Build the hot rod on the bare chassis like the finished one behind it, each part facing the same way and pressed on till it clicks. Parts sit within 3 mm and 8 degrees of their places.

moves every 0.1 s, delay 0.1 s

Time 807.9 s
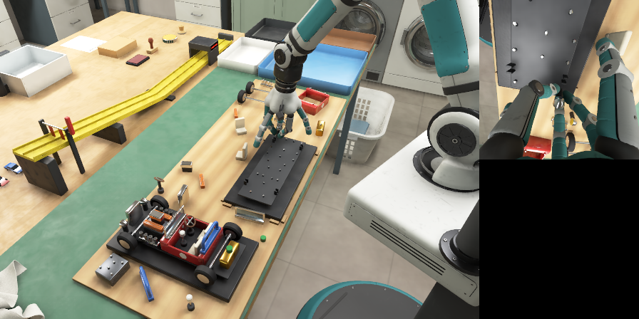C541 R528669477495600498459500591006t500488646i590470645m507509646r495508646l410470645e578530429

R502508499500500500500
R501507500
R501505500t500515491m491488491r507489492
hold
hold
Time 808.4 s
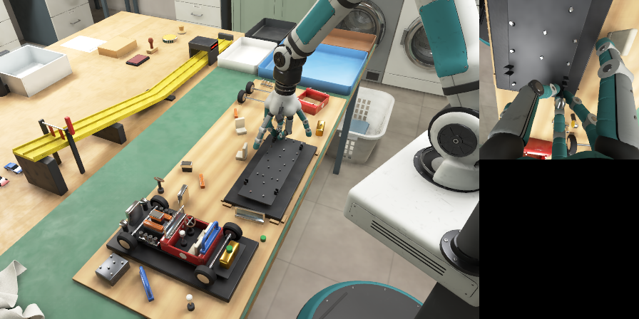C541 R528670477495600498460500592005t500488645i590470645m507509646r495508645l410470645e577531429

R501503500t500508496m496494496r504494496
R501501500t500499500m500499500r500499500
Rm501500500r500501500
Rt500499500m500501500r500501500
Rm500501500r499501500
Rt500499500m500501499r499501500
Rt500495500m502503499r497504500
Rr497505500
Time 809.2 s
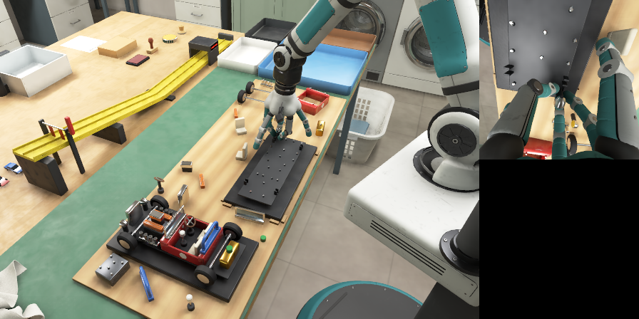C541 R528670477495600498460500591009t500487645i590470645m508510647r494509645l410470645e577531429

Rt500495500
R501500499t500495501r497504501
hold
Rt500496502i520494486m501502500r496504502l480494486
Rt500498501i523493484m500501500r499501501l477493484
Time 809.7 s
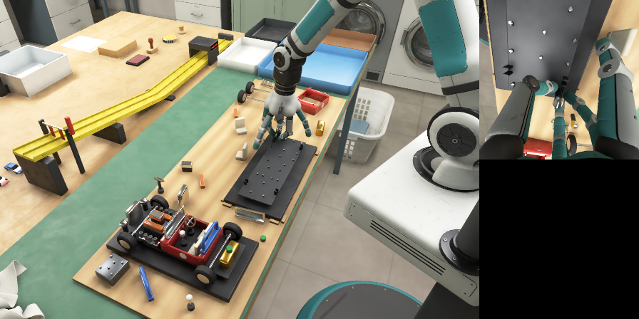C541 R528670477495600498460500591018t500482645i590470645m510513646r491514645l410470645e577531429

Rt500503499i516495489m497497498r502496498l484495489
Rt500509496i501500500m494492495r506491495l499500500
R501498500t500511495i494502505m493491494r507490494l506502505
R501492500t500503498i496501503m499498498r503496497l504501503
R501483499t500492502i503499497m506508502r497504500l497499497
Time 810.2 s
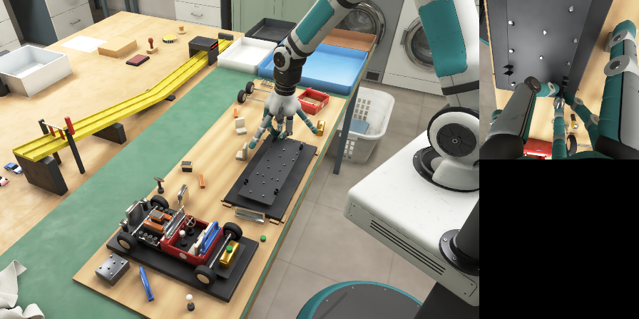C541 R528670477495600498460500591009t500487643i605466636m506509643r492510643l395466636e577530429

R501471500t500485503i508497493m510513503r491514503l492497493
R501465501500497500500t500485503m510514503r491513503
R500475506501482500500t500491502m506509502r494508502
R499489512502466500500t500497501
R499498515502458500500
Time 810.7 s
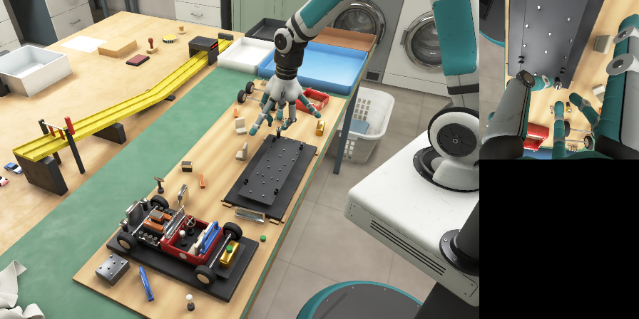C541 R527657479495600498443498582041t500471647i613463629m517523646r484522646l387463629e582527424

R500499514502457500500
R500499513502457500500
R499499513502457500500
R499499513502457499500
R499499513502457500500
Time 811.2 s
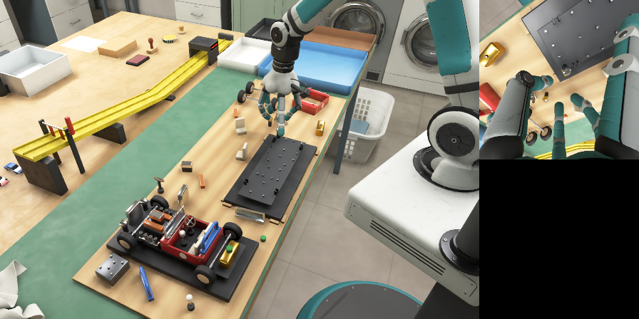C541 R526657486497600498401497516042t500470647i613463629m517524646r483523646l387463629e580529429

R500499513502456500500
R500499514502456500500
R499499514502457499500
R499500513502457499500
R499500513501457500500
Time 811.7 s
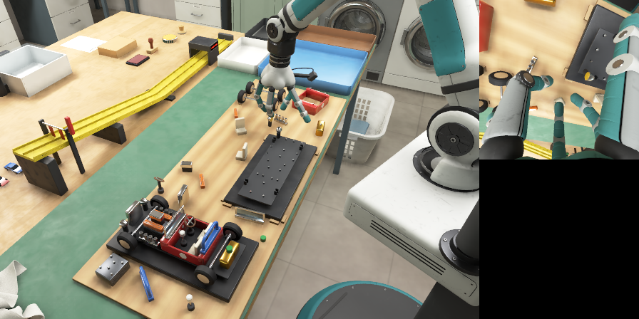C541 R525657494499600500421499439042t500470647i613463629m517524646r483523646l387463629e578532433

R500499514501457500500
R500499514501457500500
R499499513501458499500
R499503512501461499500
R500508510501466500500
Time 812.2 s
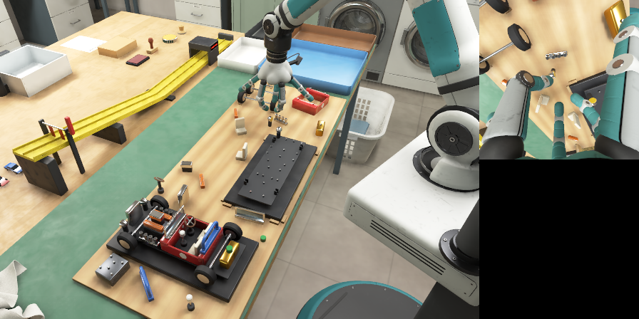C541 R525657501500600500489500401042t500470647i613463629m517524646r483523646l387463629e576535437

R501516506500478500500
R501521502500489500500
R501517501
R501509500
R501503500
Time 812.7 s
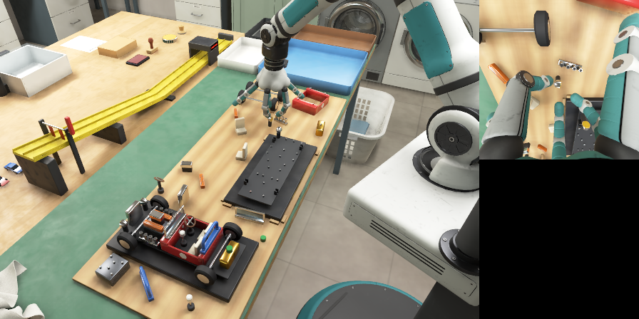C541 R524665504500600500518500402042t500470647i613463629m517524646r483523646l387463629e573539441

hold
hold
hold
hold
R500506500t500504499m498497500r502498500
R499513500t500506499m497496500r502497500
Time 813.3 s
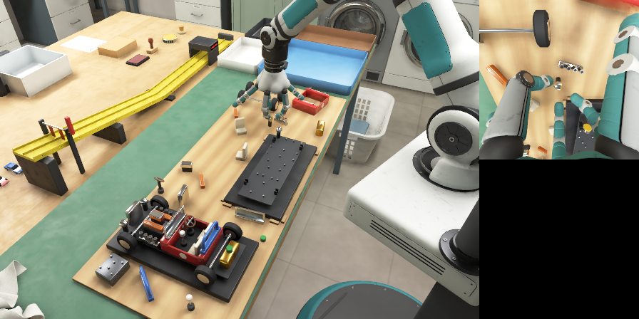C541 R524666504500600501518501402042t500471647i613463629m517524647r483523646l387463629e573539441

R499517500t500505500r502497500
R500518500t500504500m497496500r502497500
R500516500t500504500m497496500r503497500
R501512500t500505500m497496500r503497500
R501507500t500504500m497496500r503496500
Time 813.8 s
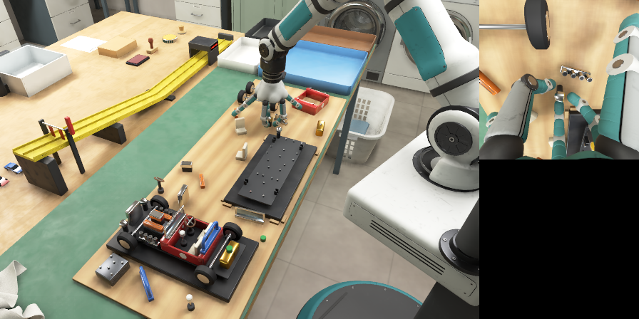C541 R523676504500600500518500402028t500478646i613463629m513518647r487519646l387463629e570544445

R502504500t500504500m497496500r502496500
Rt500504500m497496500r502496500
R501500499t500504500m497495500r503496500
Rt500504500m497495500r503496500
Rt500505500m497495500r503496500
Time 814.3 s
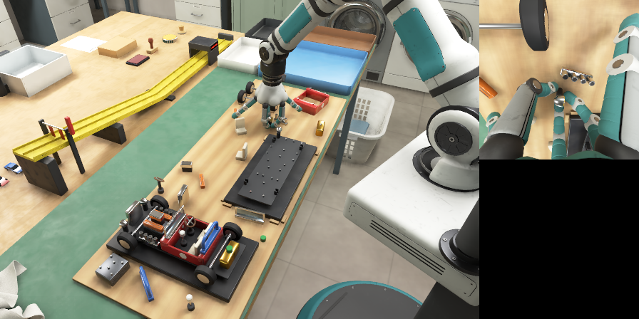C541 R523678504500600500518500402014t500485646i613463629m508511647r491513647l387463629e569545446

Rt500505500m496495499r503496500
Rt500499500m499499499r503496500
Rt500499500r503496500
Rt500499499r504495499
Rt500506498m497496498r502498498
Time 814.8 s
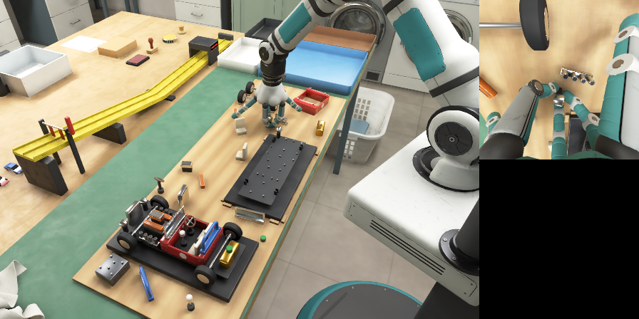C541 R523678504500600500518500402009t500486647i613463629m508510647r494508648l387463629e569545446

Rt500512494i497501502m493491495r505494495l503501502
R501498500t500517490i494502505m490487491r508490491l506502505
R501493500t500514491i494502505m491488492r507490492l506502505
R501485500500501500500t500511493i494502505m493490493r506492494l506502505
R502476499500502500500t500511494i494502505l506502505
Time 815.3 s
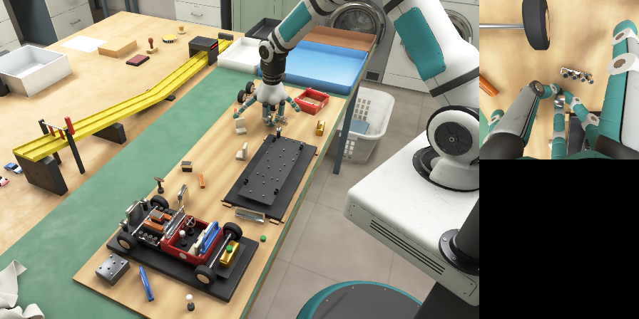C541 R523675504500600500517500401006t500488646i606465635m507509647r494508646l394465635e570544445

R502469499500504500500i494502505l506502505
R503465497500511500500i494502504l506502504
R504466494500520500500i494502504l506502504
R506476491500530500500t500512493i495502503m493489493l505502503
R507488489500538500500t500514492i495502503m493488492r507491493l505502503
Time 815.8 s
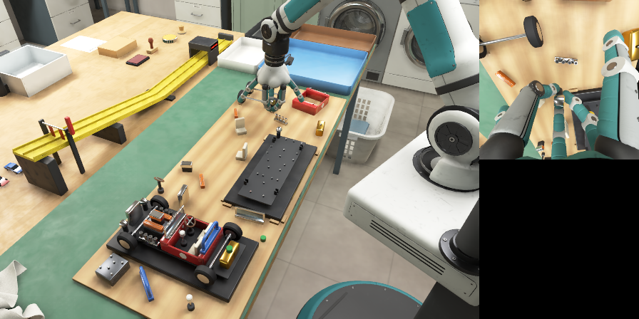C541 R524660502500600501494501400006t500488647i598468641m507509647r494508646l402468641e575537438

R508496489500542500500t500515491i495502503m492487491r507490492l505502503
R508499489499542500500t500516490m491486490r508489492
R508500488499542500500i497501502r507489492l503501502
R508499488500543500500
R508499488500543500500
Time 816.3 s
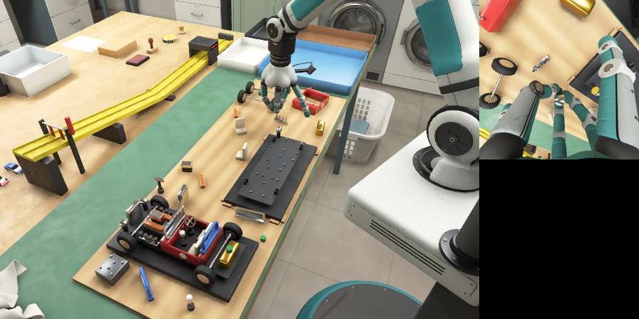C541 R529658495500600500420501440006t500488646i592470644m507509647r494508646l408470644e578532433

R508499488500542500500
R508499489500542500500i501500499l499500499
R508499489500542500500
R508499488500542500500
R508499488500542500500i498500501l502500501
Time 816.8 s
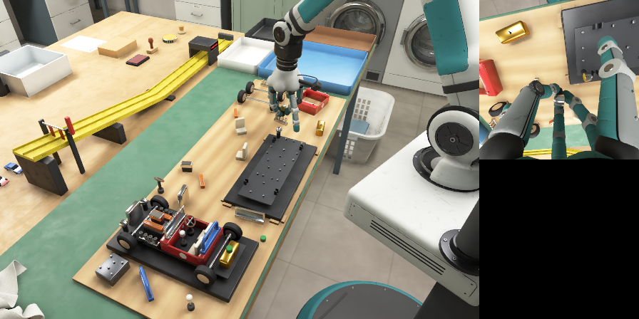C541 R532658489501600500401501514006t500488646i593470644m507509647r494508646l407470644e581529429

R508500488499543500500
R508499489500543500500
R509499488500542500500
R509499487500542500500
R508499488500543500500m492485490r507490493
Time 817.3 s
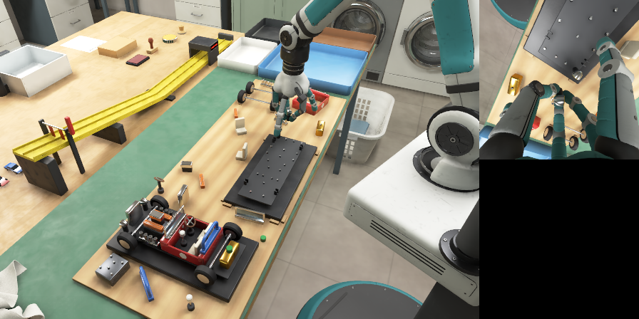C541 R536658483501600500441501581006t500488646i590470645m507509647r494508646l410470645e584526425

R508499489500543500500
R508499489500542500500
R508499488500542500500
R508499488500542500500
R508499489500543500500
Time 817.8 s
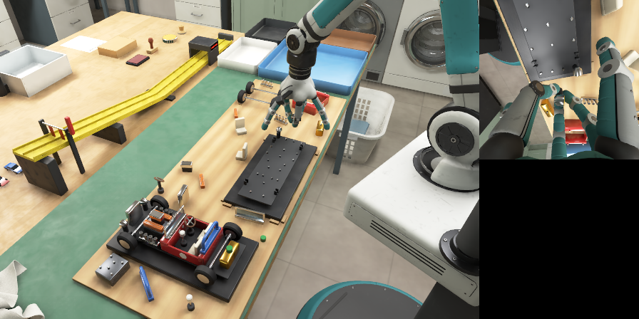C541 R540658477501600500517500599006t500488646i590470645m507508647r494508646l410470645e587524421

R509500488500543500500
R509499488500542500500
R508499488500541500500
R508500489500540500500
R507503491500535500500
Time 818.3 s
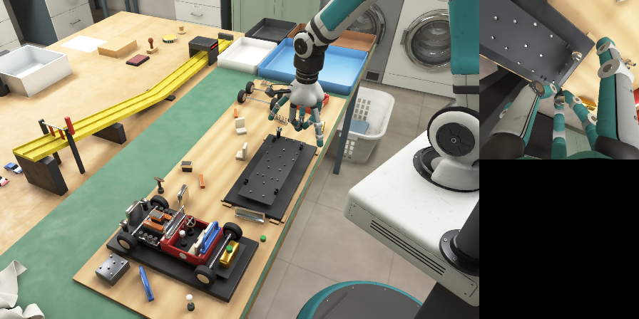C541 R543658471500600499577500563006t500488646i590470645m507508647r494508646l410470645e589522418

R506507492500528500500
R503514495500517500500
R502519498m492484489r506490493
R501516500500501500500t500513492m493486491r504492495
R502509500t500511494m494488492r503493496
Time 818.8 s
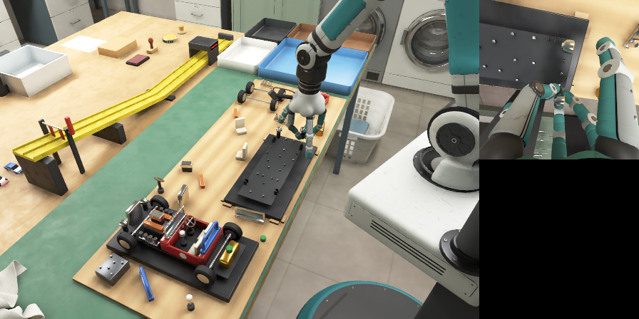C541 R545665469500600499594500533006t500488646i590470645m507508647r494508646l410470645e587523420

hold
hold
R501499500r503494496
hold
hold
R501501499501498500500
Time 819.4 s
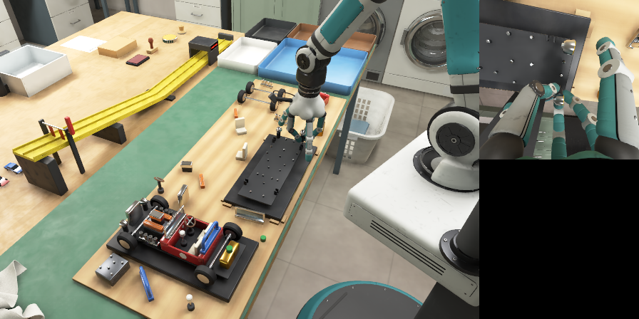C541 R545667469500600499594500533006t500487647i590470645m507508647r494508646l410470645e586524421

R502504499501496500500
R502505499501496501500
R501506500
R501505500
R501504500
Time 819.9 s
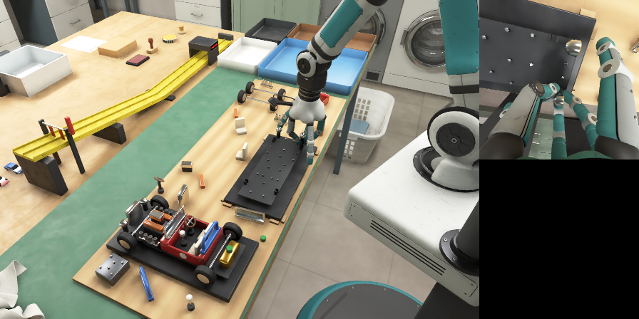C541 R545669468500600501593500537006t500488647i590470645m507508647r494508646l410470645e585525422

R501503499t500513493m494487492
R501503499t500514492m493486491r505493496
Rt500515491m492485490r506492495
Rt500516490m492484489r506491494
R501503500
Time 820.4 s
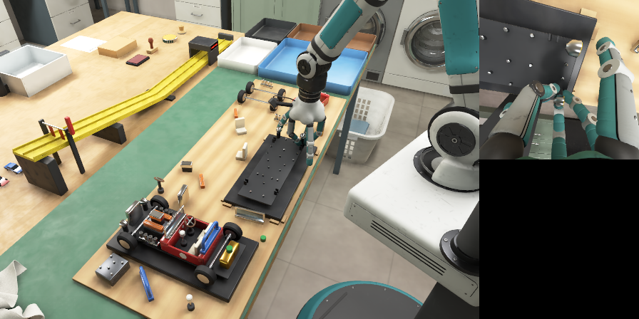C541 R545670468499600501593500537006t500488646i590470645m507508646r494508646l410470645e585525422

hold
Rt500512493m494488492r504493496
R501502500t500504498m498496498r501498499
R501501500t500499500m501500500r500501500
R501501500
Rt500499500m501500500r500501500
Rt500499500m501501500r499501500
Rt500497500m502502500r498502500
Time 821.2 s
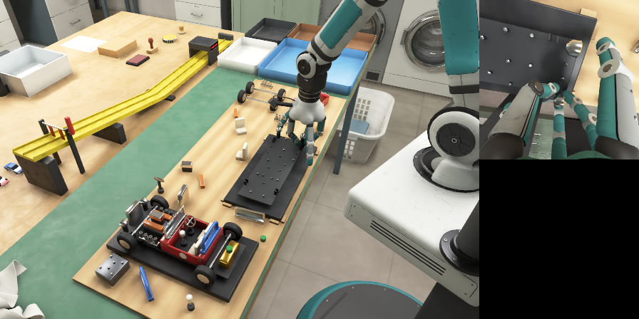C541 R545670468500600501593500537009t500486646i590470645m508510647r493509647l410470645e585525422

Rt500494500i507498496m504506500r496506500l493498496
Rt500493500i513496492m505507500l487496492
Rt500493500i513496492m504507500r498504500l487496492
R501498500t500494501i513496491r499502500l487496491
R501493499t500491501i511497492m502503500r497504500l489497492
R501485499t500492501i508498493m503504501r496506500l492498493
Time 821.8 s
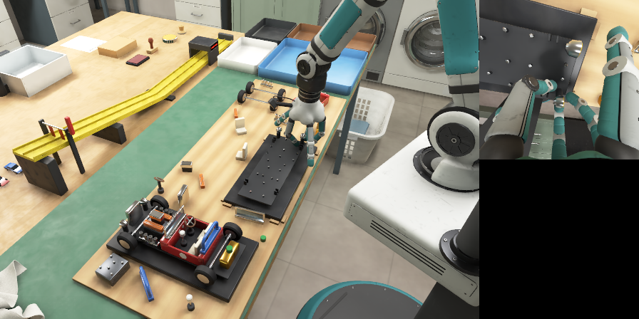C541 R545670469500600501593500537025t500478646i606465635m512517646r489515646l394465635e585525422

R502475499t500497500r496506500
R501467502i504499496l496499496
R497468515500496500500
R492475531500490499500t500501500
R488487544499486499500
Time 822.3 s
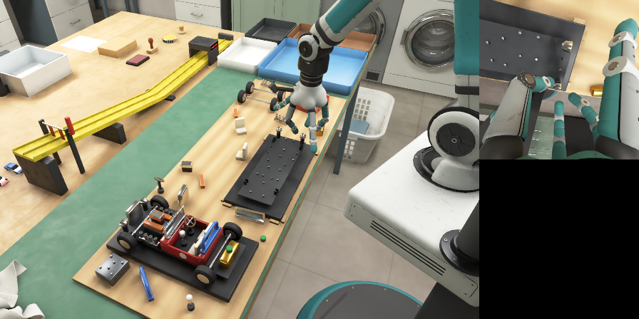C541 R545657471499600501592500539036t500473646i610465632m515520647r485521646l390465632e591521416

R486496552499483500500
R485500555500482500500
R485501553500483500500
R488507547500485501500
R491515539500487501500
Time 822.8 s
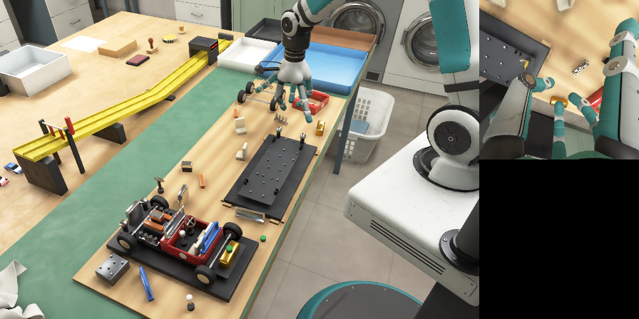C541 R536654500500600499574500567036t500474646i610465632m515521647r485521646l390465632e581532435

R495521523501492500500
R498522509501496500500
R500516501501499501500
R501508499
R501503499
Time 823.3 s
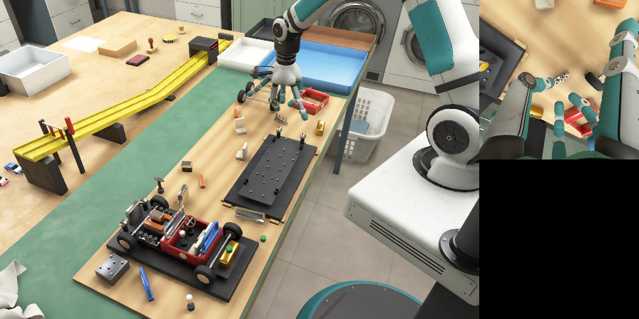C541 R533664509500600499566501575036t500474646i610465632m515521647r485521646l390465632e577538442

hold
hold
hold
hold
R501505501t500503500i503499497m498497500r502498500l497499497
R501512502500499500500t500505500m497495500r502496500
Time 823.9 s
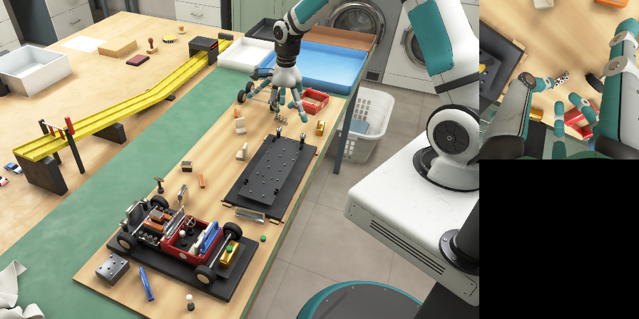C541 R533665509500600500567501575036t500474646i610465632m515521647r485521646l390465632e577538443

R501517501r502496500
R502518500t500505500m496495499r503496500
R502516499t500505500m496495499r503496500
R501514499t500505500r503496500
R501508500t500505500m497496500r503496500
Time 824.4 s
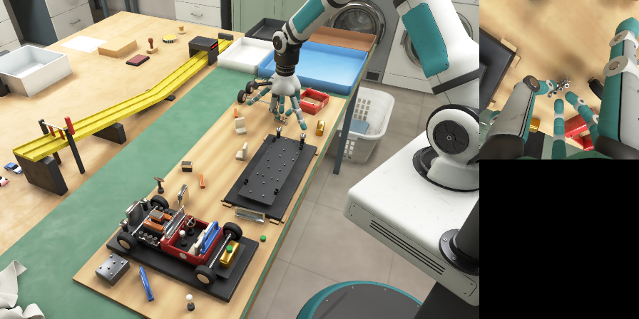C541 R533674509500600499566501575020t500482647i610464632m510514646r488516647l390464632e575543447

R501504500t500505500m497497500r503496500
Rt500505500m497496500r503496500
R501500499t500505500m497496500r503496500
Rt500505500m497496500r503496500
Rt500500499m500499500r504495500
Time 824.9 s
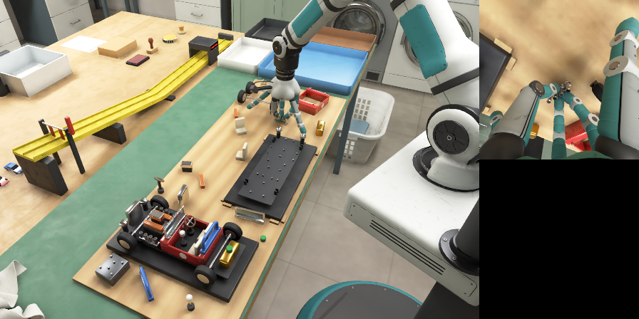C541 R533676510500600500566501575009t500488647i610464632m507509647r492511647l390464632e574543447

Rt500499499m500500499r504495499
Rt500502499m498498499r503496500
Rt500510496i501499499m494493496r505494495l499499499
Rt500517491i498500502m490488492r508490491l502500502
Ri495502504l505502504
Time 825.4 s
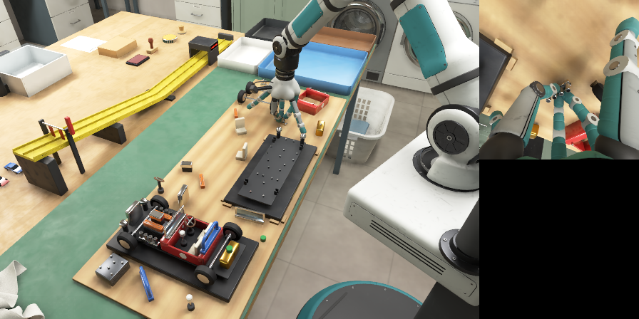C541 R533676510500600500566501575005t500489647i610464632m507508647r494508648l390464632e574543447

Ri493503506r508490491l507503506
Rt500514492i494502505m491488491r508490492l506502505
Ri494502505l506502505
Ri495501504l505501504
hold
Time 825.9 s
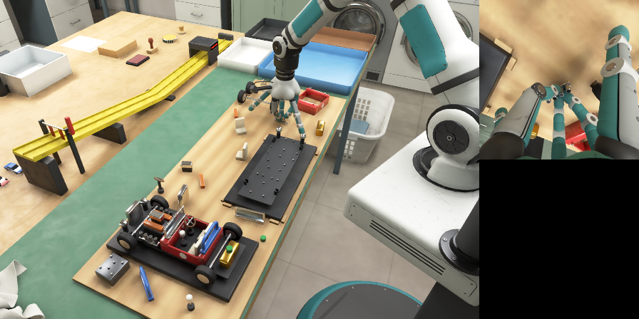C541 R533676510500600500566501575003t500491647i602467638m506508647r494507647l398467639e574543447

hold
R501493500
R501485500
R501477499500499500500
R501471496500497500500
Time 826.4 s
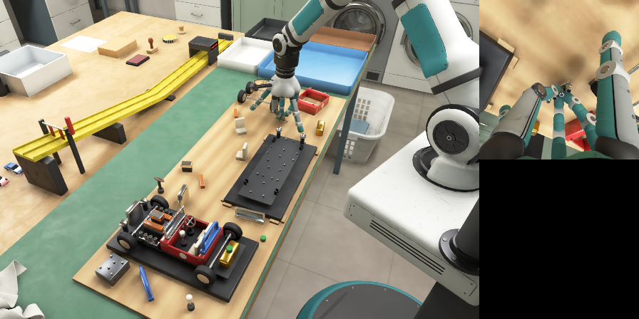C541 R533672510500600500566501575003t500491647i598468641m506508647r494507647l402468641e576541445

R501465489500490500500
R502464481500482500500m491487490r508491493
R503474470500472500500t500514491m490486490
R503485462499464500500t500516489m489485488r509489491
R503494459499460500500t500518488m488483487r510488490
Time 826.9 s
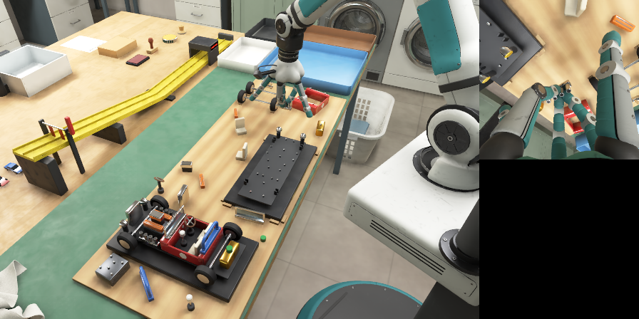C541 R534657499500600500537500593003t500491646i598468641m506508647r494508647l402468641e582530432

R504498458499460500500t500518488m487483486r511487490
R504500457499460500500
R504499457500459500500m487482486
R504499457500459501500
R505499457499459501500
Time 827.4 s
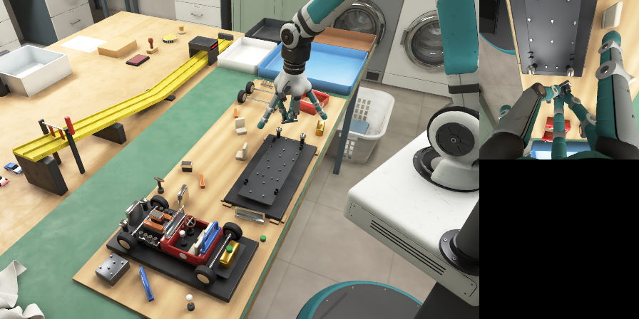C541 R536656476500600500462500592003t500491646i598468641m506508647r494507647l402468641e587523419

R505500458499460500500
R504501460499462500500
R504505466499467500500
R504510474499475500500
R503516485499486500500
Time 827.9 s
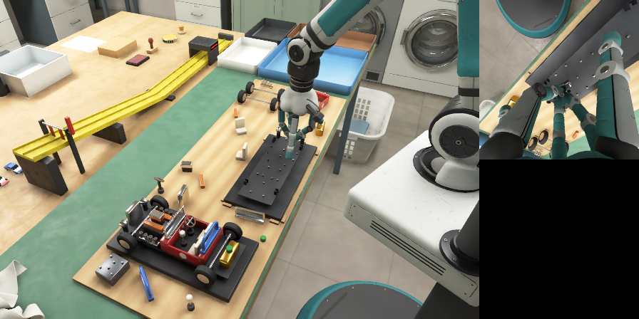C541 R537657457500600499414501551003t500491646i598468641m506508647r494507647l402468641e590520411

R502519495
R501515500t499515490m488484487r509490492
R501508501500500501500t499512493m490486489r508492494
R501503501
hold
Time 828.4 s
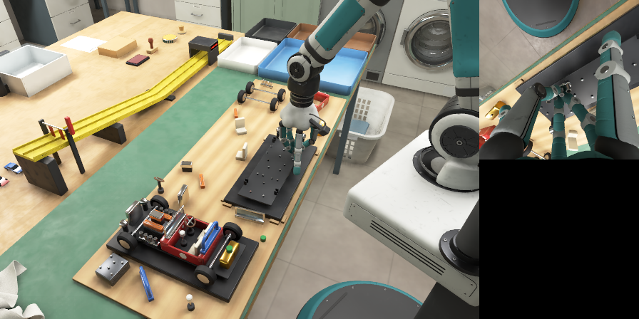C541 R538665453500600498408501540003t500491646i598468641m506508647r494508647l402468641e586522414

R501499500t499513492r508490492
hold
hold
R501501500499500500500
R501503501498499499500
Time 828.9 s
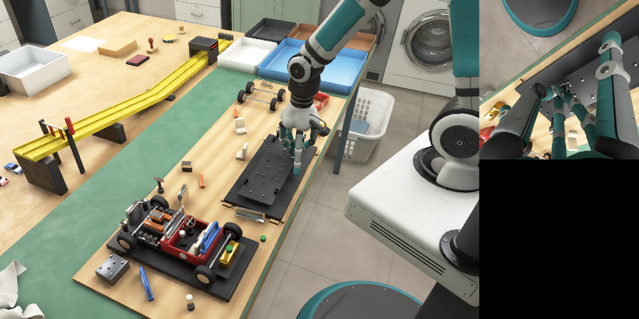C541 R538665453500600498408501540003t500491646i598468641m506508647r494507647l402468641e586522414

R501505501
R501506500
R501505500
R502507500t499515491m489484487r509489491
R501504500
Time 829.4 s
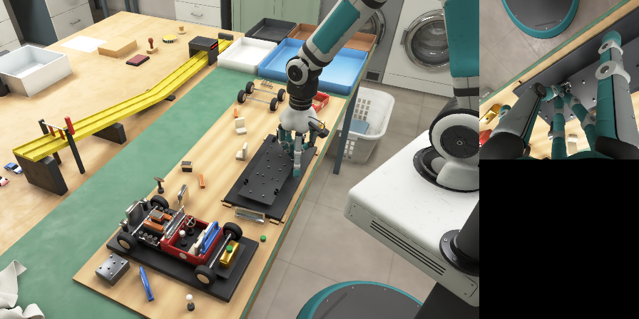C541 R537668453501600497408502539003t500491646i598468641m506508647r494507647l402468641e583523416

Rt499516490m488482486r510487490
R501504500t499518489m487481485r511486489
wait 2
R502502500t500509495m493490493r506493495
R502500500t500499500i501500500m500499500r500499500l499500500
R501499500m500501500r499500500
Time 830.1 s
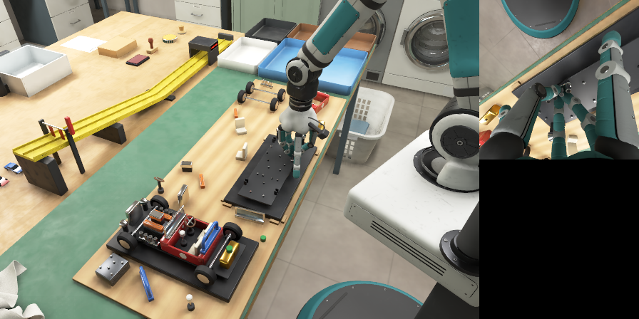C541 R537668453501600497408502539003t500491646i598468641m506508647r494508647l402468641e584523416

Rm500501500r500501500
Rt500500499m500501499r500501499
Rt500499499i499500501m500501499r500501499l501500501
R502498500
R502492500t500496500i499500501m502503500r498503500l501500501
R501485501t500492500i507498495m504505500r496506500l493498495
